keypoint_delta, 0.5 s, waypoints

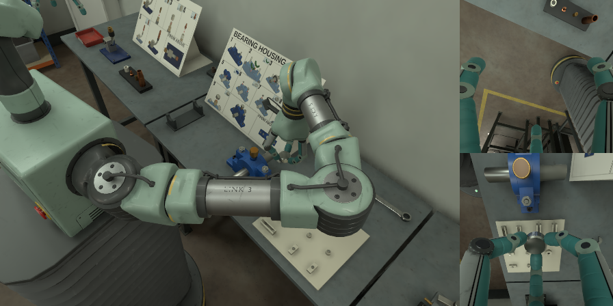R 149 615 543, 0 100 0, 99 0 14, 27, tips 0 -23 146, 18 11 145, -18 10 145. L -584 468 1065, 0 100 0, 100 0 4, 142, tips 0 82 147, 71 -41 147, -71 -41 147. Base. Camera 792, 0 75 67, 100 0 0

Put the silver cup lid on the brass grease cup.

R443503551527499480471499519t500507498i491495496m508495496 L500500500 B500500500
